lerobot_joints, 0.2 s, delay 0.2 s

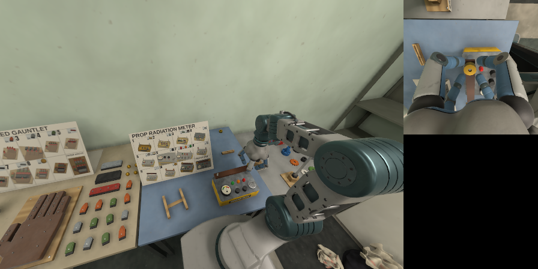R joints 81 -72 -9 128 0 60 -143, 345 -201 150, 0 0 -100, -71 70 1, 42, tips 0 -30 157, 31 0 158, 0 30 157, -30 0 158. Torso joints 591. Base. Camera 20 142 724, 71 -19 -68, -25 -97 0
{"j1.pos": 80.8, "j2.pos": -72.3, "j3.pos": -8.6, "j4.pos": 128.5, "j5.pos": -0.5, "j6.pos": 60.4, "j7.pos": -143.4, "grip.pos": 26, "thumb_x.pos": 0.0, "thumb_y.pos": -30.3, "thumb_z.pos": 157.4, "index_x.pos": 30.9, "index_y.pos": 0.0, "index_z.pos": 157.8, "middle_x.pos": 0.0, "middle_y.pos": 30.4, "middle_z.pos": 157.5, "ring_x.pos": -30.3, "ring_y.pos": 0.0, "ring_z.pos": 157.6, "t1.pos": 591.2, "forward.pos": 0.0, "left.pos": 0.0, "turn_left.pos": 0.0}

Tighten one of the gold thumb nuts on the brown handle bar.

{"j1.pos": 81.4, "j2.pos": -73.1, "j3.pos": -8.5, "j4.pos": 128.8, "j5.pos": -0.3, "j6.pos": 59.5, "j7.pos": -154.4, "grip.pos": 26, "thumb_x.pos": 0.0, "thumb_y.pos": -30.4, "thumb_z.pos": 157.3, "index_x.pos": 31.0, "index_y.pos": 0.0, "index_z.pos": 157.8, "middle_x.pos": 0.0, "middle_y.pos": 30.5, "middle_z.pos": 157.5, "ring_x.pos": -30.4, "ring_y.pos": 0.0, "ring_z.pos": 157.5, "t1.pos": 591.2, "forward.pos": 0.0, "left.pos": 0.1, "turn_left.pos": 0.0}
